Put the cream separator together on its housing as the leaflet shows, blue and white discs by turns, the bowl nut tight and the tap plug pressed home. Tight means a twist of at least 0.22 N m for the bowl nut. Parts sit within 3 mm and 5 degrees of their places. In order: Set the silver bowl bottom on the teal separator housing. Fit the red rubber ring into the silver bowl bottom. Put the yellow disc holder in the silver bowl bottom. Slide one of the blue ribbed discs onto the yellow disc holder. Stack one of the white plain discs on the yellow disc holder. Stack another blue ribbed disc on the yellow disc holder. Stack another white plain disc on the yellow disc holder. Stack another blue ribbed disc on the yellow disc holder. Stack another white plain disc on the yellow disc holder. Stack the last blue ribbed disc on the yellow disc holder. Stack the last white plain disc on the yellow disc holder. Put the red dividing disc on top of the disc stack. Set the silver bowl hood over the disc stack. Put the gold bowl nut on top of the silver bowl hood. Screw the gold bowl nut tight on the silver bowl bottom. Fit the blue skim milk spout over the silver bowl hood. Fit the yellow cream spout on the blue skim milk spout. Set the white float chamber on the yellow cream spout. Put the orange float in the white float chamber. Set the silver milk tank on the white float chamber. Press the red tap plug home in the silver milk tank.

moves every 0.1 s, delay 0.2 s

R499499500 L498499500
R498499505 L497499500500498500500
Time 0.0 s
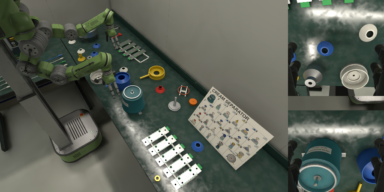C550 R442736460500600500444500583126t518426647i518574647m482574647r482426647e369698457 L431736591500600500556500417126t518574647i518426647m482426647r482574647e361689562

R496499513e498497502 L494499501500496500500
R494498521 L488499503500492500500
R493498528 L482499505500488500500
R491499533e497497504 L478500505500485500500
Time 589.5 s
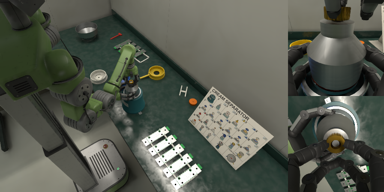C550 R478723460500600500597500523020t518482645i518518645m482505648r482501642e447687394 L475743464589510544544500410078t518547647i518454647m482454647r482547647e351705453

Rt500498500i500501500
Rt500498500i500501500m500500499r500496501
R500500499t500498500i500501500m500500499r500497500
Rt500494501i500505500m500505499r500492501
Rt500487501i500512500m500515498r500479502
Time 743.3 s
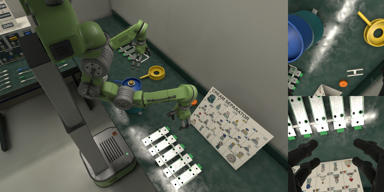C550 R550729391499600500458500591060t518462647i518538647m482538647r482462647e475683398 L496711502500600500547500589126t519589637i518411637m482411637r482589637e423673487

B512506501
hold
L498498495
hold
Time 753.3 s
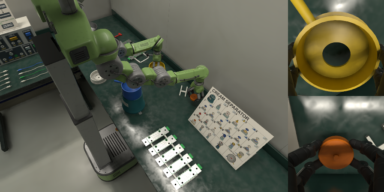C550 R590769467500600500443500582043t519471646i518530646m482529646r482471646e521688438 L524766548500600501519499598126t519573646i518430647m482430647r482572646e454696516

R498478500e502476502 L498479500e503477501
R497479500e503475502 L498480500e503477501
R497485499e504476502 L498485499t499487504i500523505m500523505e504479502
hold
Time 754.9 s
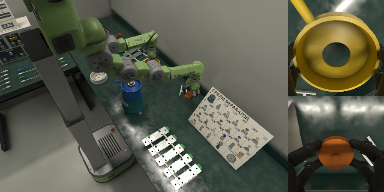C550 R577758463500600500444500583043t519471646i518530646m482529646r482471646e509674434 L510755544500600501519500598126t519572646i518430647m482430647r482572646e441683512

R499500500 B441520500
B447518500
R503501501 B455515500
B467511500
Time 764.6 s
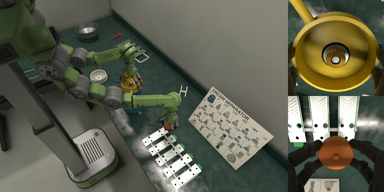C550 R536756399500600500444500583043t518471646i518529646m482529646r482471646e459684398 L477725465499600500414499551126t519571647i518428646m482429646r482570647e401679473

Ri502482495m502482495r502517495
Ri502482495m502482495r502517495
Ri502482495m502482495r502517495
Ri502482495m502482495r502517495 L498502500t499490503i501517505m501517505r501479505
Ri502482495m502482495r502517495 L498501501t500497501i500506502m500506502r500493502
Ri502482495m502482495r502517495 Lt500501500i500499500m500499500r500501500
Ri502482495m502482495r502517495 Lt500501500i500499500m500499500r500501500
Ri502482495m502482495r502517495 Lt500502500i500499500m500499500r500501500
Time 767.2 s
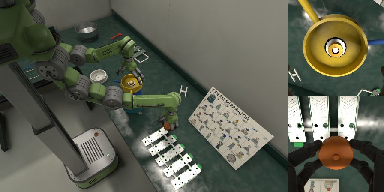C550 R536756399500600500444500583043t518471646i518529646m482529646r482471646e459684398 L476714464500600500414500551126t518589637i518411637m482411637r482589637e402674473

Ri502482495m502482495r502517495 L474497523501500500500
Ri502482495m502482495r502517495 L469501528e473499511
Ri502482495m502482495r502517495 L468502530
Ri502482495m502482495r502517495 L468503530e471497511
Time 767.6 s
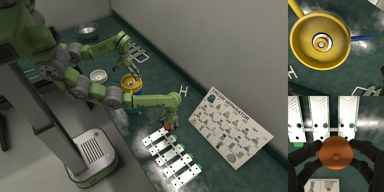C550 R536756399500600500444500583043t518471646i518529646m482529646r482471646e459684398 L468711471500600500414500551126t518589637i518411637m482411636r482589637e395672475

Ri502482495m502482495r502517495 L469503530
Ri502482495m502482495r502517495 L469502530
Ri502482495m502482495r502517495 L468502530500500501500
Ri502482495m502482495r502517495 L468502529
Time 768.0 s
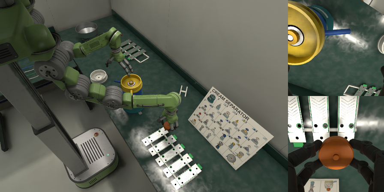C550 R536756399500600500444500583043t518471646i518529646m482529646r482471646e459684398 L456712484501600500414501551126t518589637i518411637m482411637r482589637e382672479

Ri502482495m502482495r502517495 L468503529e477508505
Ri502482495m502482495r502517495e502499500 L467504530
Ri502482495m502482495r502517495 L467507530e479510502
Ri502482495m502482495r502517495 L468509530
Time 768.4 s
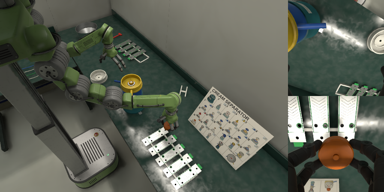C550 R536756399500600500444500583043t518471646i518529646m482529646r482471646e459684398 L443713496501600500414501551126t518589637i518411637m482411637r482589637e371674482

Ri502482495m502482495r502517495 L470514528
Ri502482495m502482495r502517495 L473516527
Ri502482495m502482495r502517495 L474521525
Ri502482495m502482495r502517495 L474523523
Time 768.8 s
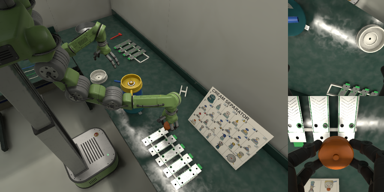C550 R536756399500600500444500583043t518471646i518529646m482529646r482471646e459685398 L431717507500600500414501551126t518589637i518411637m482411636r482589637e362678482

Ri502482495m502482495r502517495 L475524522
Ri502482495m502482495r502517495 L476525521
Ri502482495m502482495r502517496 L477527521e490509496
Ri502482495m502482495r502517496 L479528521
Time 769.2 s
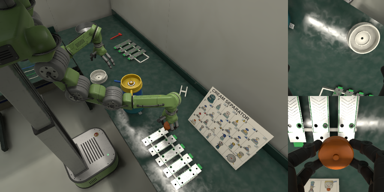C550 R536756399500600500444500583043t518471646i518529646m482529646r482471646e459685398 L421727517500600500414500551126t518589637i518411637m482411636r482589637e356683481

Ri502482495m502482495r502517495 L480528520
Ri502482495m502482495r502517495 L480527520
Ri502482495m502482495r502517495 L479528520e496515498
Ri502482495m502482495r502517495e501500500 L499500500500500500500e501500501
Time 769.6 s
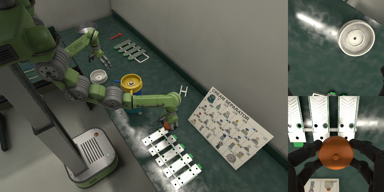C550 R536756399500600500444500583043t518471646i518529646m482529646r482471646e459685398 L412738525500600499414500551126t518589637i518411637m482411636r482589637e352687479

Ri502482495m502482495r502517495
Ri502482495m502482495r502517496
Ri502482495m502482495r502517496
Ri502482495m502482495r502517496 L499498500
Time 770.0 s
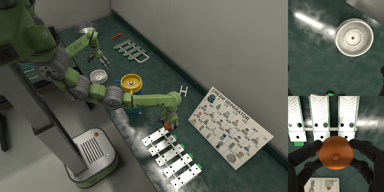C550 R536755399500600500444500583043t518471646i518529646m482529646r482471646e459684398 L411740526499600499414500551126t518589637i518411637m482411636r482589637e352688479

Ri502482495m502482495r502517495
Ri502482495m502482495r502517495 L498504502
Ri502482495m502482495r502517495 L498510505
Ri502482495m502482495r502517496 L499515509
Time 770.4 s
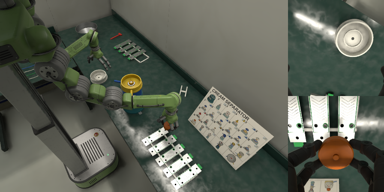C550 R536756399500600500444500583043t518471646i518529646m482529646r482471646e459685398 L411740526500600499414500551126t518589637i518411637m482411636r482589637e351688479

Ri502482495m502482495r502517496 L499517510
Ri502482495m502482495r502517496 L498518511
Ri502482495m502482495r502517495 L497518511
Ri502482495m502482495r502517495 L496518510
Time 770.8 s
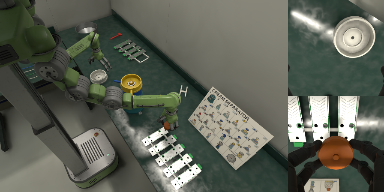C550 R536756399500600500444500583043t518471646i518529646m482529646r482471646e459685398 L411746530499600499414500551126t518589637i518411637m482411636r482589637e353690480

Ri502482495m502482495r502517495 L496518510501500499500
Ri502482495m502482495r502517496 L494518508
Ri502482495m502482495r502517496 L492516507
Ri502482495m502482495r502517496 L490515506
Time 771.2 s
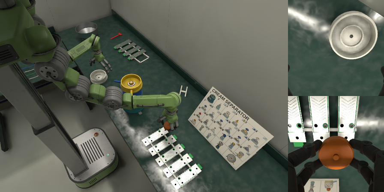C550 R536756399500600500444500583043t518471646i518529646m482529646r482471646e459685398 L410754534500600499414500551126t518589637i518411637m482411636r482589637e354693481

Ri502482495m502482495r502517495 L490513506
Ri502482495m502482495r502517495 L489512505
Ri502482495m502482495r502517495 L488511504
Ri502482495m502482495r502517496 L487511503
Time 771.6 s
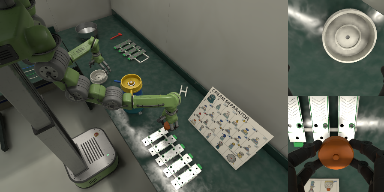C550 R536756399500600500444500583043t518471646i518529646m482529646r482471646e459685398 L407760537500600499414500551126t518589637i518411637m482411636r482589637e353695481

Ri502482495m502482495r502517496 L487510502
Ri502482495m502482495r502517496 L487510501
Ri502482495m502482495r502517495 L488510502
Ri502482495m502482495r502517495 L491508501
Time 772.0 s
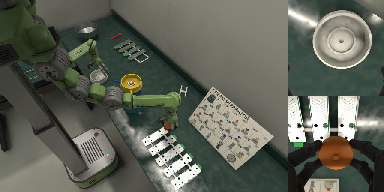C550 R536756399500600500444500583043t518471646i518529646m482529646r482471646e459685398 L402765538500600500414500551126t518589637i518411637m482411636r482589637e352696479

Ri502482495m502482495r502517495 L495504500
Ri502482495m502482495r502517496
Ri502482495m502482495r502517496
Ri501482495m501482495r502517496
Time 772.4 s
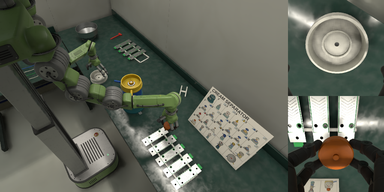C550 R536756399500600500444500583043t518471646i518529646m482529646r482471646e459685398 L399768538500600500414500551126t518589637i518411637m482411636r482589637e351696478

Ri501482495m501482495r501517495
Ri501482495m501482495r501517495 L499499500
Ri501482495m501482495r501517495 L499498500
Ri501482495m501482495r501517496
Ri501482495m501482495r501517496
Ri501482495m501482495r501517496
Ri501482495m501482495r501517496
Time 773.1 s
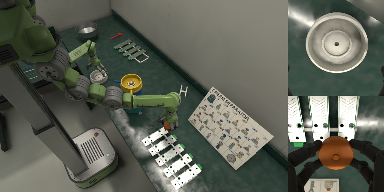C550 R536756399500600500444500583043t518470646i518529646m482529646r482471646e459685398 L399767538500600500414500551126t518589637i518411637m482411636r482589637e351696478

Rt500511497i501482495m501482495r501517495 L499501500
Ri501482495m501482495r501517495 L499506500
Ri501482495m501482495r501517495 L499511500
Ri501482495m501482495r501518496 L498514501500499500500
Ri501482495m501482495r501518496 L498515501
Ri501482495m501482495r501518496 L498514500
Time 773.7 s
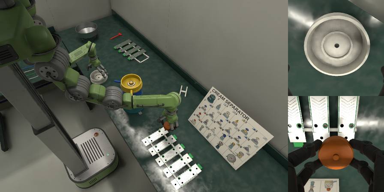C550 R536756399500600500444500583043t519471646i518529646m482529646r482471646e459685398 L399771538500600500414500551126t518589637i518411637m482411636r482589637e351697478

Rt499512497i501482495m501482495r501518495 L499512500
Ri501482495m501482495r501518495 L499510500
Ri501482495m501482495r501517495 L498509500
Rt500511497i501482495m501482495r501517495 L499508500
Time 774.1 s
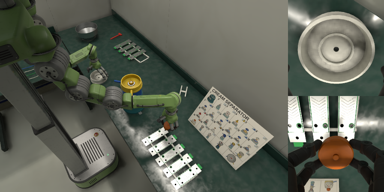C550 R536756399500600500444500583043t518471646i518529646m482529646r482471646e459685398 L399776538500600500414500551126t518589637i518411637m482411636r482589637e352698479

Ri501482495m501482495r501517495 L499507500
Ri501482495m501482495r501517495 L499504500
Ri501482495m501482495r501517495
Ri502482495m501482495r502517495 L499500500
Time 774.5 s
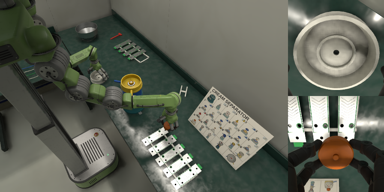C550 R536756399500600500444500583043t519471646i518529646m482529646r482471646e459685398 L399780538500600500414500551126t518589637i518411637m482411636r482589637e352699480

Ri502482495m502482495r502517495
Ri502482495m502482495r502517495 Lt500498502i500502502m500503502r500498502
Ri502482495m502482495r502517495 L498500500t500493506i500508506m500508506r500492506
Ri502482495m502482495r502518495 L498501500t500489508i500511508m500511508r500489508
Ri502482495m502482495r502518495 Lt500488507i500512507m500511507r500488507
Ri502482495m502482495r502518495 Lt500489504i500513505m500513505r500487505
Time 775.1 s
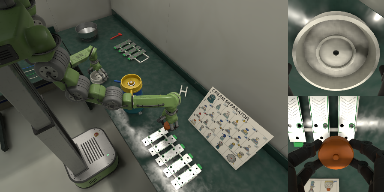C550 R536756399500600500444500583043t519471646i518529646m482529646r482471646e459685398 L399780538500600500414500551126t518584641i518415640m482415640r482585640e352699480

Ri502482495m502482495r502517495 Lt500492502i500513503m500513503r500487503
Ri502482495m502482495r502517495 Lt500495500i500507501r500492501
Ri502482495m502482495r502517495 Lt500504498i500505502m500506502r500494502
Ri502482495m502482495r502518495 Lt500498501i500515505m500515505r500485505
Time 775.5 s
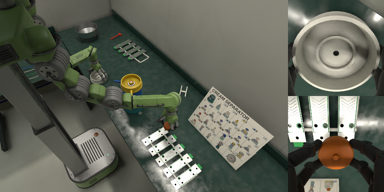C550 R536756399500600500444500583043t519471646i518529646m482529646r482471646e459685398 L398780538500600500414500551126t518573646i518428646m482428645r482572646e352699479

Ri502482495m502482495r502518495 Lt500490504i500524506m500524506r500475506
Ri502482495m502482495r502518495 Lt500487504i500524505m500524505r500472506
Ri502482495m502482495r502518495 Lt500487504
Ri502482495m502482495r502518496
Ri502482495m502482495r502517496 Lm500523505
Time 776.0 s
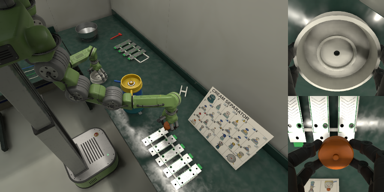C550 R536756399500600500444500583043t519471646i518529646m482529646r482471646e459685398 L399780538500600500414500551126t519574646i518430647m482430647r482572646e352699480

Ri502482495m502482495r502518495
Ri502482495m502482495r502518495 L499499499
Ri502482495m502482495r502518495 L500494500
Ri502482495m502482495r502518495 L501488501
Ri502482495m502482495r502518495 L502483502
Ri502482495m502482495r502518495 L502482501
Ri502482495m502482495r502518495 L504483501
